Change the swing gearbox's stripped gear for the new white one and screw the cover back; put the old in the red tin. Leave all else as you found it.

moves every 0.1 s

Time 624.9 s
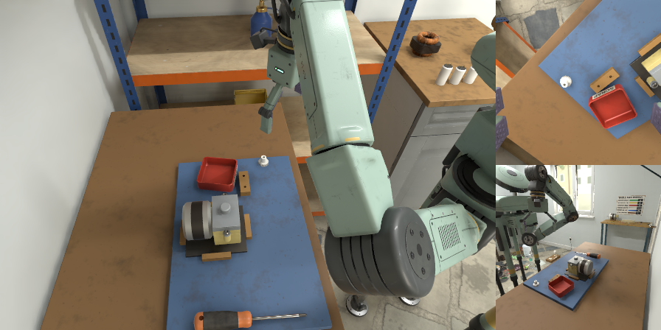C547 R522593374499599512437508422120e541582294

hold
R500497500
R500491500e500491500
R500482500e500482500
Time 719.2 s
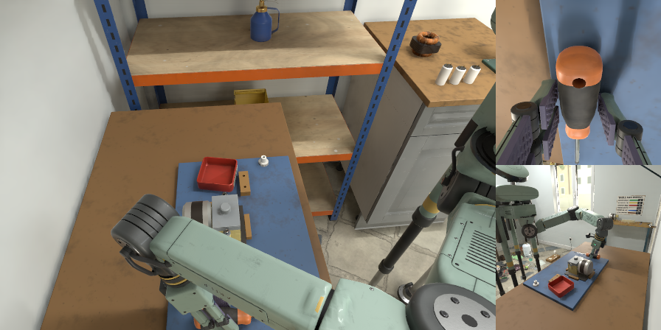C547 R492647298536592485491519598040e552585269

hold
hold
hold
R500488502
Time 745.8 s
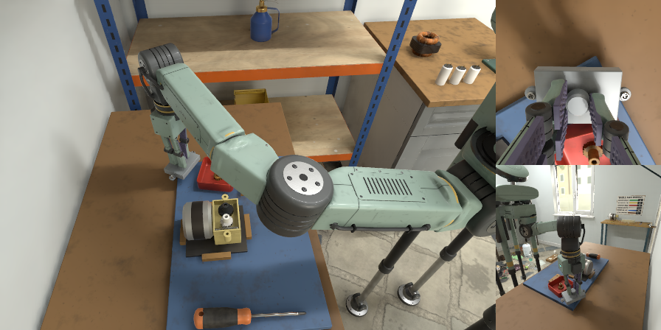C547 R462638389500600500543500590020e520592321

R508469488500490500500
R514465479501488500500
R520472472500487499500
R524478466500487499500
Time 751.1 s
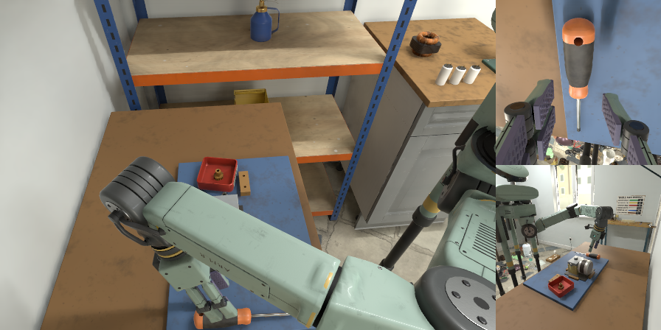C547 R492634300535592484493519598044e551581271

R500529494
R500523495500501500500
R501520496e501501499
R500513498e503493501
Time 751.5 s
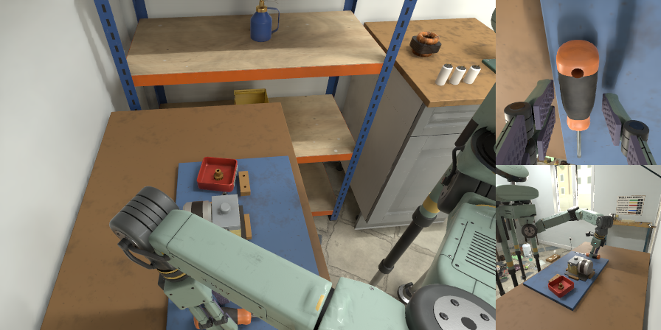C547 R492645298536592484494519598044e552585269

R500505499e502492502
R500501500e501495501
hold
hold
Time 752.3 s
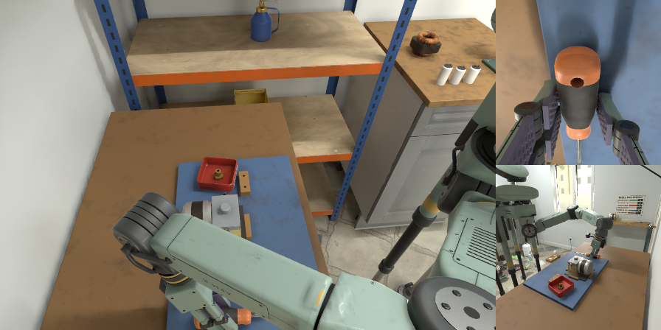C547 R492647298535592484494519598031e552583270

hold
hold
R500499500
R500492500
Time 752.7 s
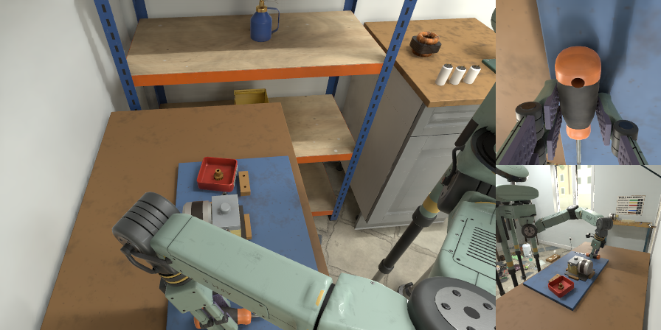C547 R492647298535592484494519598031e552583270

R500483500
R500474500
R500471500
R500481500
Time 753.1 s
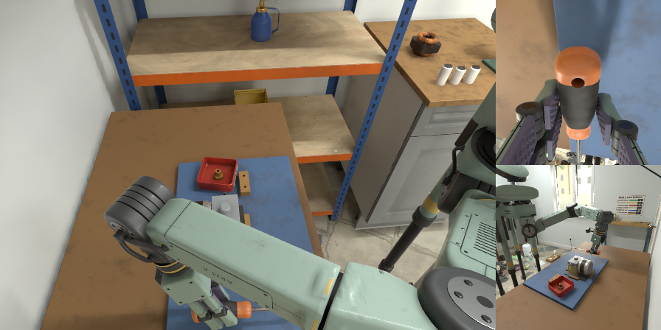C547 R492637298535592484494519598031e553578271

R500494500
hold
hold
R496494495494487505500
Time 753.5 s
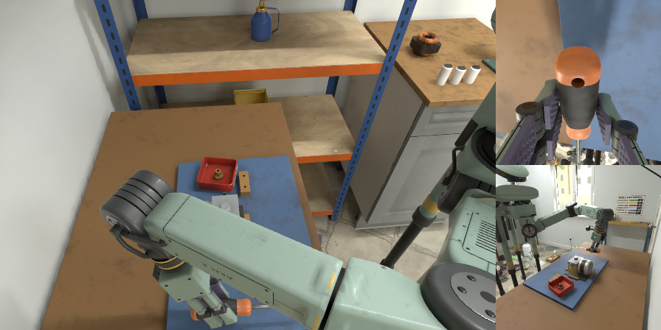C547 R492636298535592484494519598031e553578271

R492488490488473511500
R492483488485465515500
R494482488485463517500
R498482491486462518500e516485497
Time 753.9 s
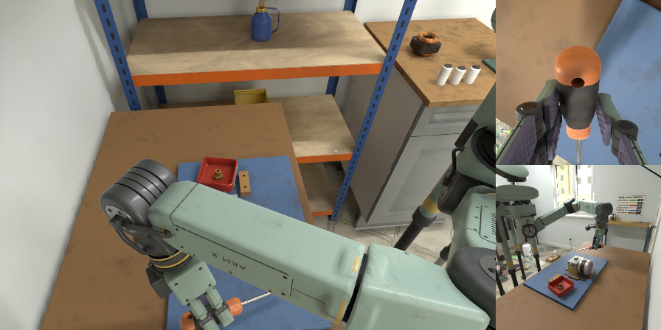C547 R489629293525595480446531578031e557570272

R501483494487461518500e516495492
R504484497488460519500e516497491
R506486499490461519500e515500490
R507489503492462519500e515498492
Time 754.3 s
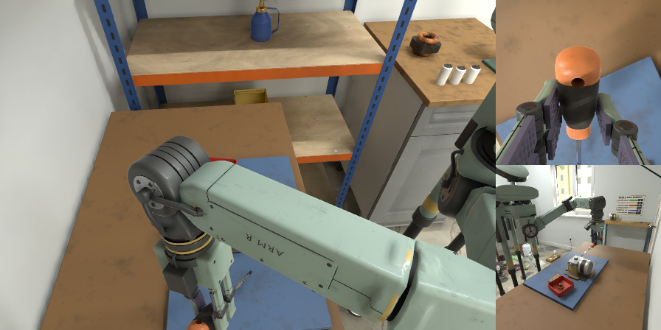C547 R490622292510596473406518528031e565568268

R506494505494465517500e510504492
R501500507496476512500e501508495
R496507508498488506500
R495510511
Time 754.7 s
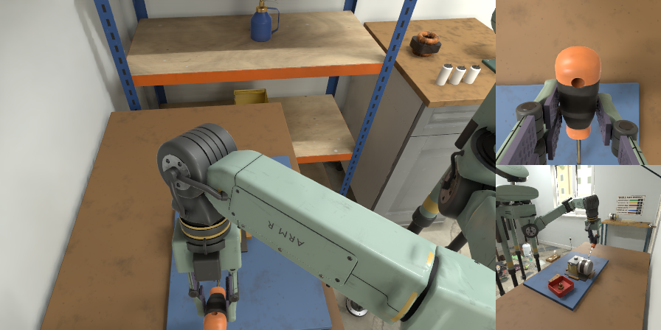C547 R491622294503595470400500492031e566570266

R497508512
R498502512501500500500
R499496514503500500500
R499490515505500501500
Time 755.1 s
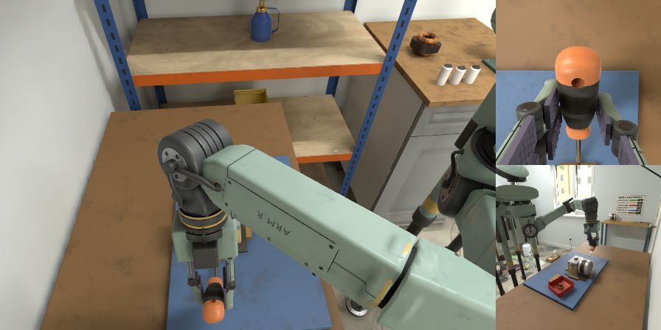C547 R490624300503595470400500491031e563570268

R498486517508500501500
R498485517509500501500
R498486518508500501500
R498488518508500501500
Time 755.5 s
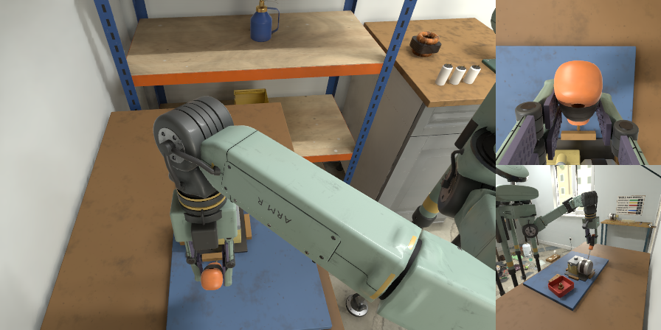C547 R489618307502598481400500491031e562570269

R498488520508500501500
R498490520509500501500
R498492520509500501500
R498494521508500500500
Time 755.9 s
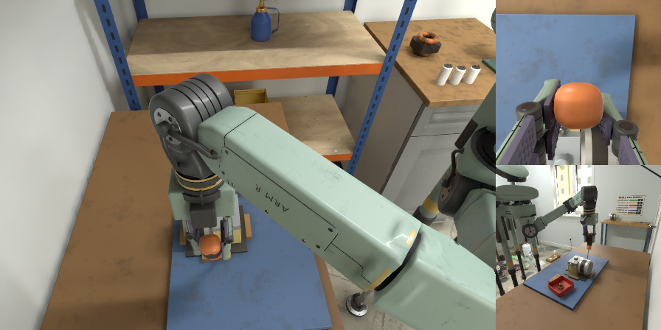C547 R488613315500600493400500490031e561570269

R497497523507500500500
R497499524505501501500
R498502521503500501500
R498504516
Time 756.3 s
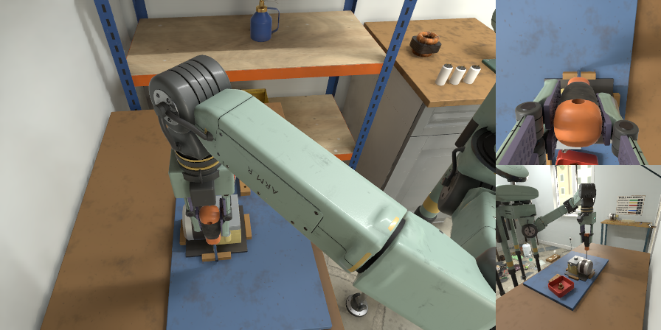C547 R488611325500600498400500491031e557570272

R498505509502500500500
R499505504
hold
hold
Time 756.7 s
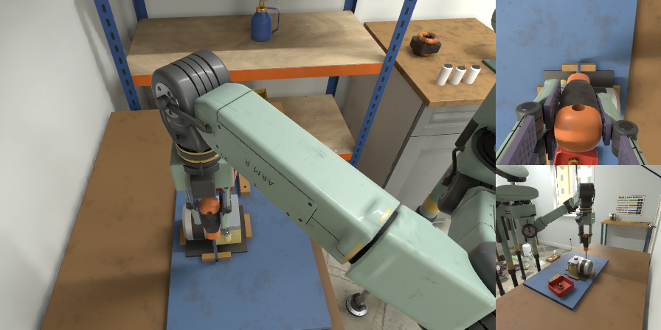C547 R487611327500600499400500491031e556570273

hold
R499496497501492500500
R499488494501481500500
R499482494500466500500e502493503
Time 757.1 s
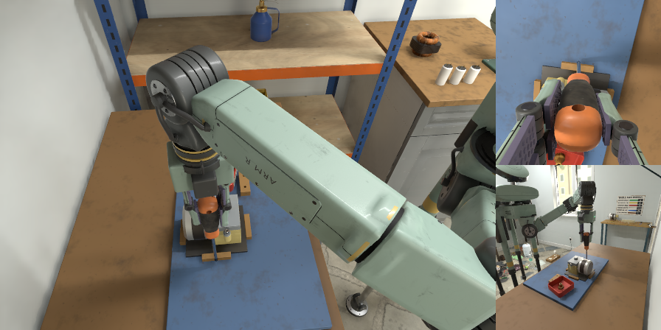C547 R487608326500600500404500471031e557569273

R499481497500453500500e500494504
R498483498500447500500e498496504
R499483498499446500500e500492506
R500483498499446500500e500492506
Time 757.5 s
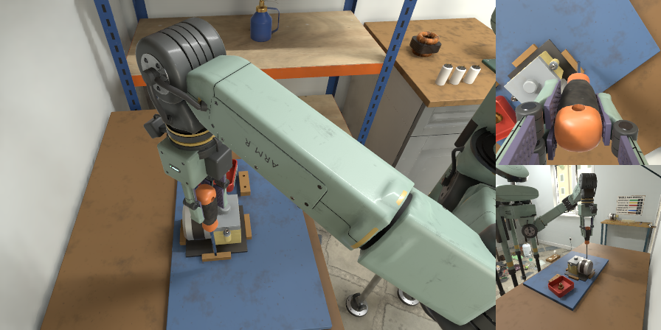C547 R487600325500600500453500412031e557566275

R500482498500446500500e501491506
R500483498500445500500e500493505
R500483498500445500500e499495504
R500483498500445500500e500493505
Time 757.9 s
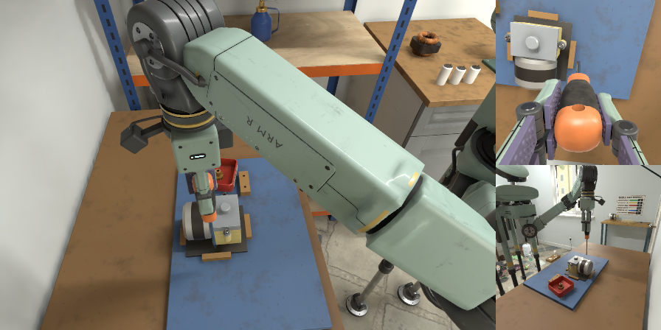C547 R486592324500600500533500406031e557563277

R501483499500445500500e499495505
R504487502500446500500e500495504
R506492507500445500500e501496502
R509496511500445500500e500498501
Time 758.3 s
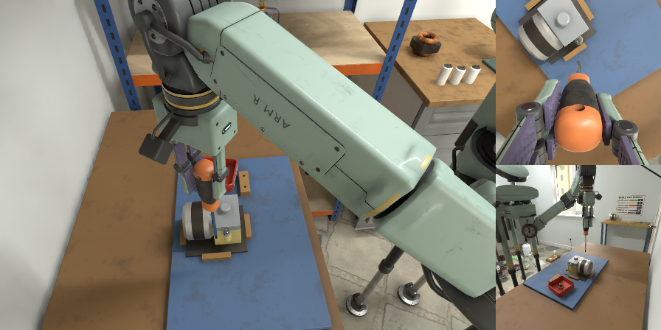C547 R488588326500600500591500460031e558561279

R510499514500446499500e502497502
R510500514500448499500e500499501
R510499513500452500500e502496502
R507500510500463500500e505492503
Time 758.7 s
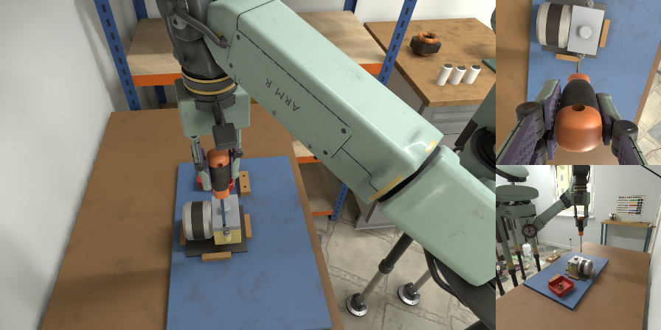C547 R493588331500600500595500531031e558560279

R504500507500476500500e504494502
R502499503500488500500
R501500501
hold
R500500500
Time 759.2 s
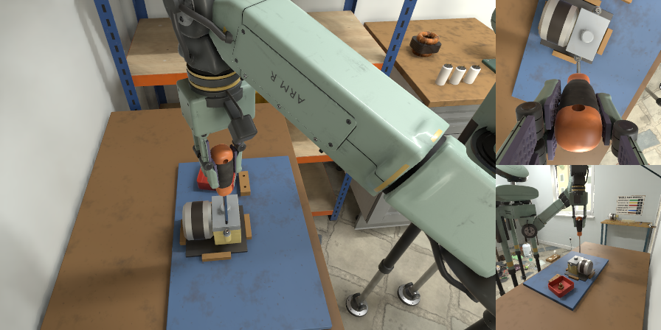C547 R494588333500600500589500546031e559558280

R500501500500503500500
R499506499500517500500
R498512499500532500500
R498512499500533500500
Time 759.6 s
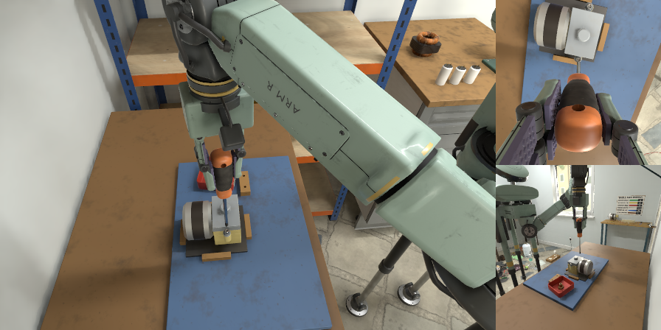C547 R493590333500600500597500523031e558562278

R499509499500525500500
R500507500500514500500
R500507500500508500500
R499505501500525500500
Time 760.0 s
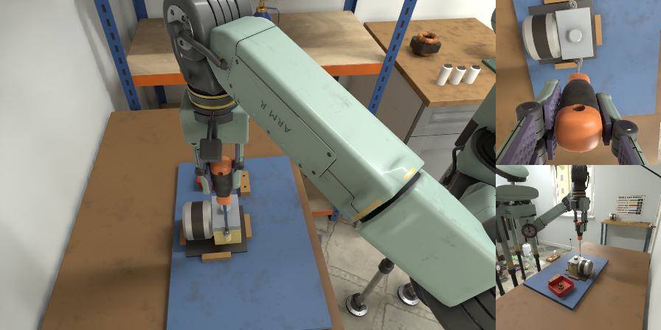C547 R493593332499600500600501497031e556566276

R498503501500546499500e485521499
R497503501500556499500
R497503501501559499500e492510500
R498504502501560499500e499501500
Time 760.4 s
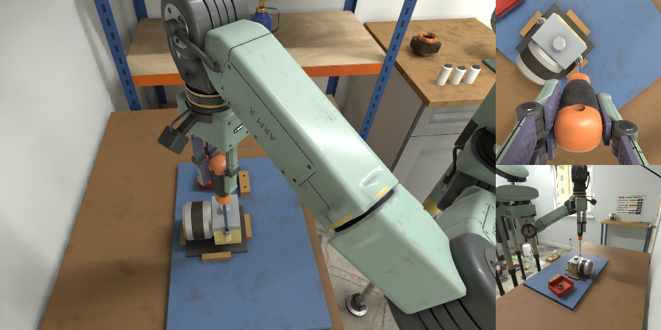C547 R492593333500600500570500429031e551572277

R499504502500561499500e500501500
R500503503500559499500e499501501
R500503502500558499500e498503500
R501503502500560499500e500500500
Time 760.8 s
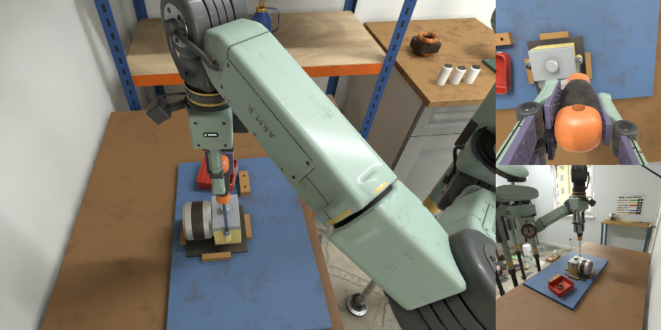C547 R492594334500600500488499401031e550571277

R501503502500559499500
R501503502500559499500e500502499
R501503501500559499500e501500499
R502503500501558499500e501501498
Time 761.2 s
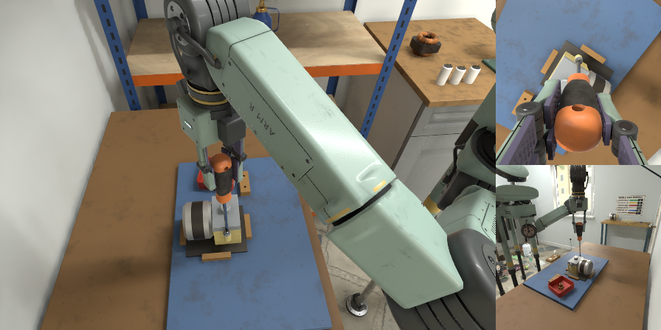C547 R493594335499600500415499447031e550572277

R502503500500558499500e502500498
R502503500500560499500e500502499
R502502500500559499500e502501498
R502502499500558499500e501503498
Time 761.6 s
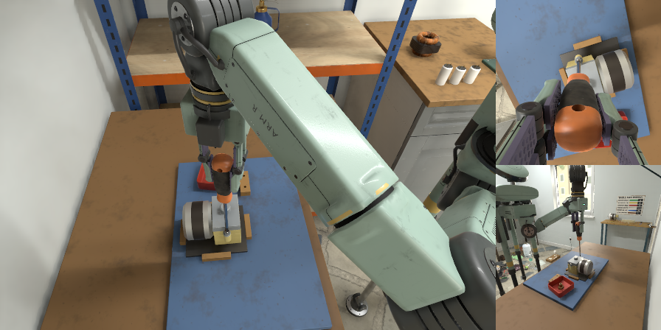C547 R493594335500600500405500532031e551572277

R502503498500559499500e503501497
R502502498500561500500e504498497
R501502498500560499500e501501498
R500502498500559499500e501501499
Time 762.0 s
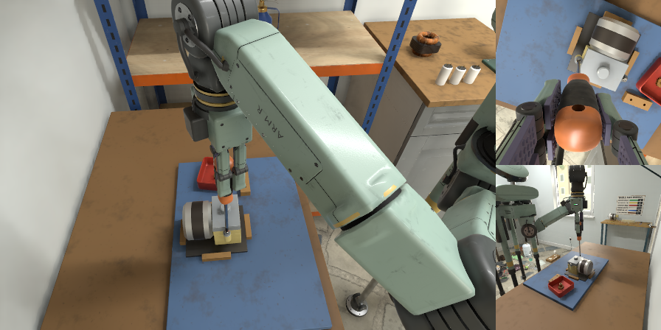C547 R494594334499600500464500593031e552572276

R500502498500555499500e499505498
R500502498501534500500
R500502499501512500500
R500502500500502499500
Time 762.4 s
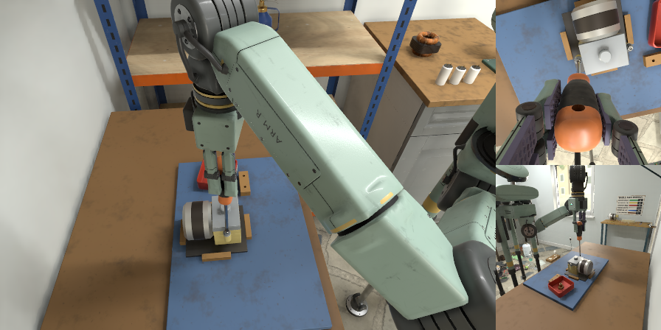C547 R494594333499600500516500599031e551573276

hold
hold
R500498500501494499500
R500494500501485499500
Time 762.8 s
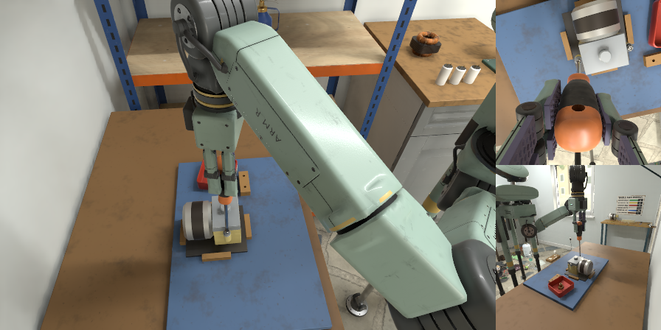C547 R494594333500600500514500599031e551573276

R500493502500467500500
R500496503500451500500
R499499502500444500500e515477504
R499500501500442500500e514480504
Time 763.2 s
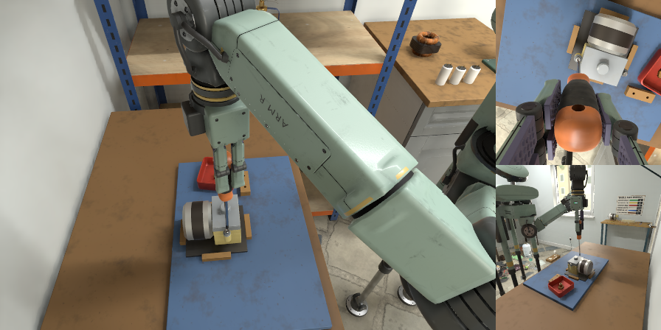C547 R494592334501600500452500588031e555565278

R499499502500442501500e506490503
R498499502500442501500e499500501
R497500501500442500500e499499502
R497500500500442500500e499499501
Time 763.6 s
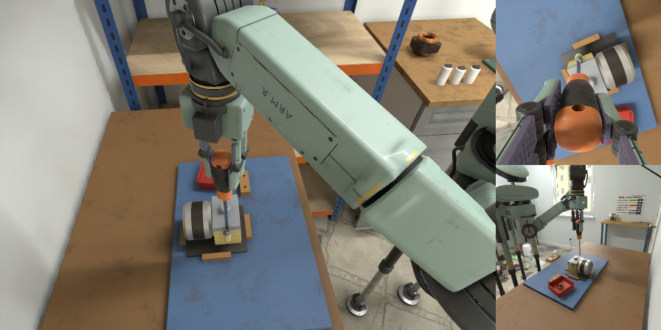C547 R493592335500600500402500520031e556562279

R498500500500442500500e497502500
R498500499500441500500e500499501
R498500499500443500500e500500501
R498499499500443501500e498503500
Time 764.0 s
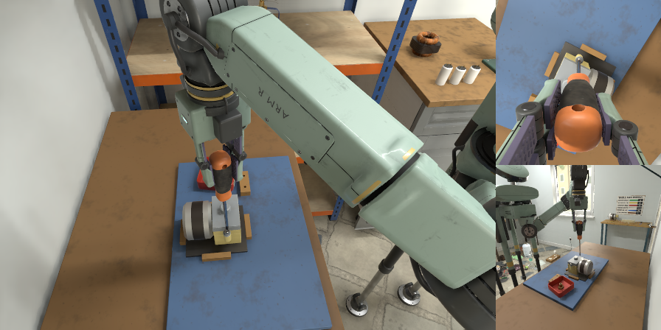C547 R492592335500600500421500439031e556562279

R498500498500442501500e500500500
R499500497500441500500e500500500
R500499497500441500500e502497500
R500500498500443500500e501498500
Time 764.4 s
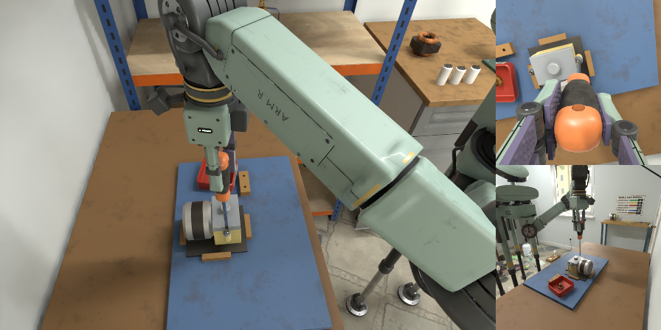C547 R492592334500600500496500400031e556562279

R500500498500442500500e499502499
R501500498500442500500e502500499
R502500498500443500500e502499499
R502499498500441500500e501502498
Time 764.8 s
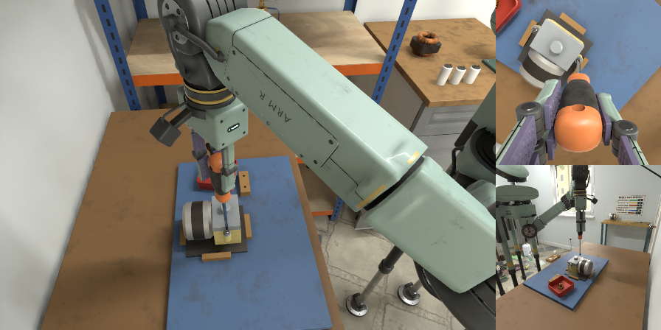C547 R492592333500600500573500432031e557562278

R502500499500442500500e502500498
R502501499500446500500e501501498
R502503500500467500500e499505497
R501506500
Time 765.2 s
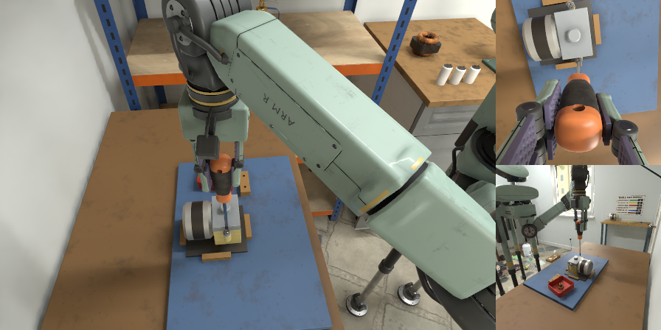C547 R493593332500600500600500497031e557563277

R500506500500498499500
R499504500500503500500
R499503500500524500500
R498503500500547499500e490513498
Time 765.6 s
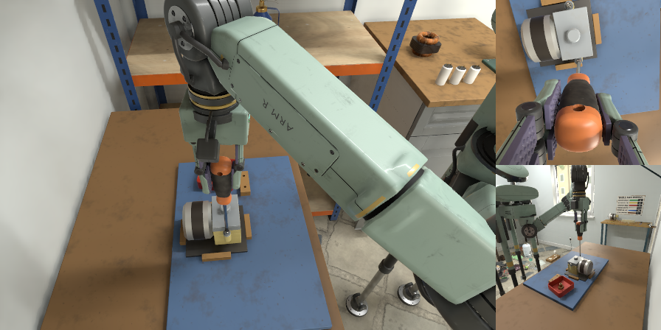C547 R493594332499600500599501484031e556565277

R497502501500558499500
R498502502500559499500
R498502502501560499500e492511500
R499502502501560499500
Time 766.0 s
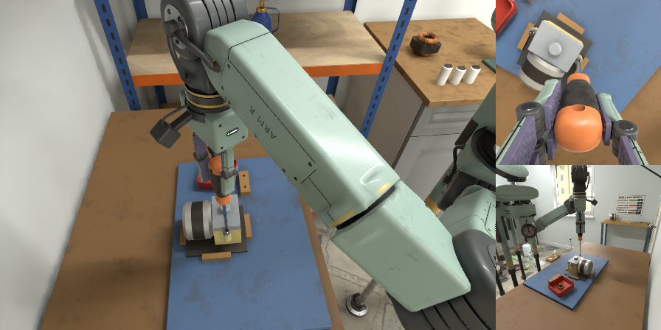C547 R492594333500600499552500414031e551571277

R500502502501559500500e498503500
R500502503500561499500e498502501
R500502503500560499500e500499501
R501502503500559499500e500500500
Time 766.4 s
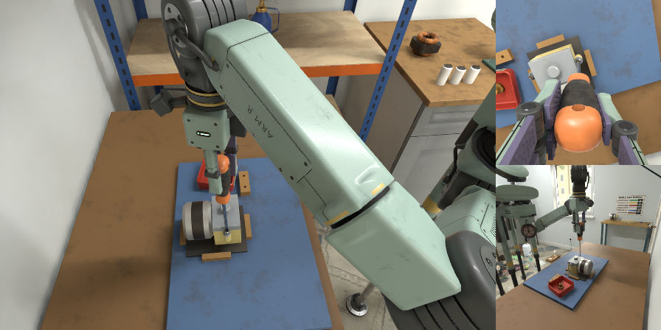C547 R492594334500600499466499406031e550571277

R502502502501559499500e501501499
R502502501501560499500e501500499
R502502501500560499500e500503499
R502502501500560499500e501500499
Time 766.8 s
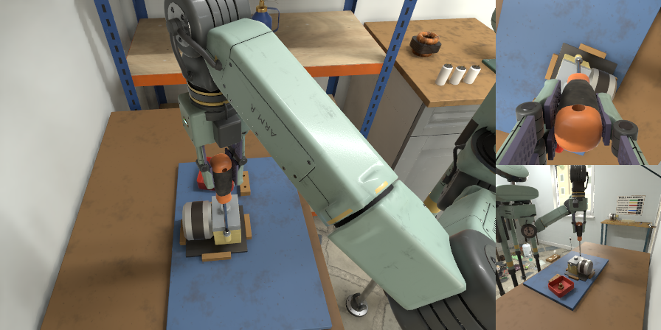C547 R493594335499600500406499465031e551572277

R502502500500561499500e500502499
R503502499500559499500e502501498
R503502499500560499500e502501498
R502502499500559499500e501502498
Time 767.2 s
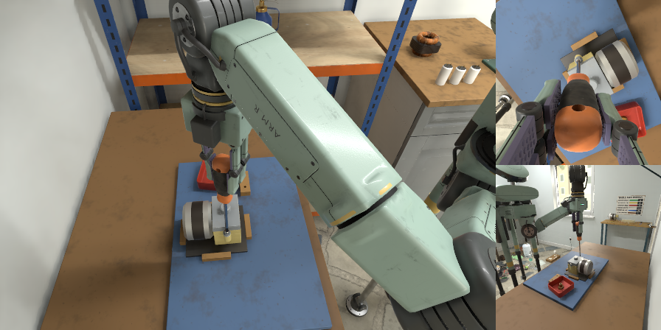C547 R494594335499600500415500552031e551572277

R501502498500559499500e502500498
R501502498500560499500e500503498
R501502498500560499500e501501498
R500502498500556499500
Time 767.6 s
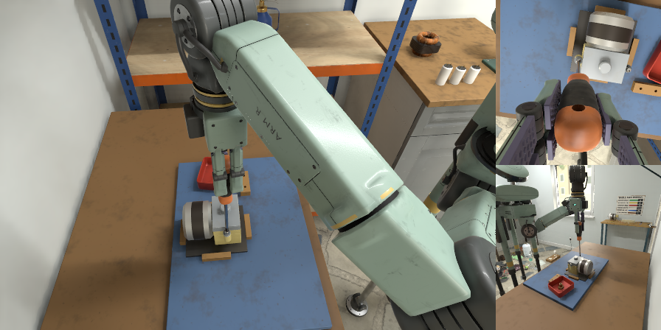C547 R494594334500600500485500599031e552572276

R500502498500536499500e498507498
hold
hold
hold
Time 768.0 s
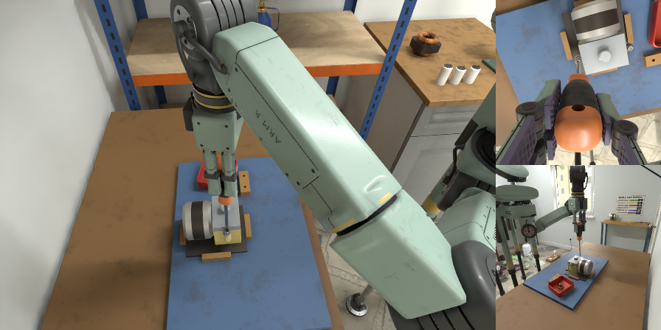C547 R494594333500600500516500599031e551573276

R500497500500495499500
R500493501500486499500
R500493502500468500500
R500497503500451501500
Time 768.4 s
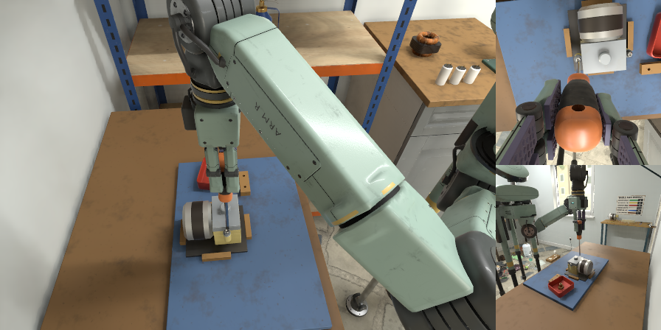C547 R494592334500600500493500600031e552570277

R499500502500443501500
R499500502500443500500
R498499502501442500500e507487504
R498499501501441501500e501497501
